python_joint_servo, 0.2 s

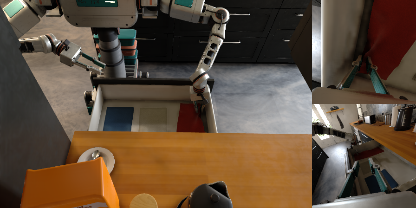R joints 61 46 -71 134 -129 39 3, 432 31 1035, 23 90 -36, 97 -26 -2, 36. L joints 63 75 -90 99 93 -81 -125, 442 563 732, 0 14 -99, 3 -99 -14, 16. Torso joints 287. Camera 1275 317 1791, -63 -1 -77, -1 100 0
right.servo_j([1.066, 0.801, -1.232, 2.334, -2.257, 0.684, 0.057])
right.gripper.move(0.036)
left.servo_j([1.095, 1.317, -1.566, 1.735, 1.618, -1.412, -2.183])
left.gripper.move(0.016)
torso.move(0.287)

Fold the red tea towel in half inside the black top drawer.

right.servo_j([1.066, 0.801, -1.232, 2.334, -2.254, 0.684, 0.056])
left.servo_j([1.149, 1.339, -1.563, 1.789, 1.672, -1.483, -2.155])
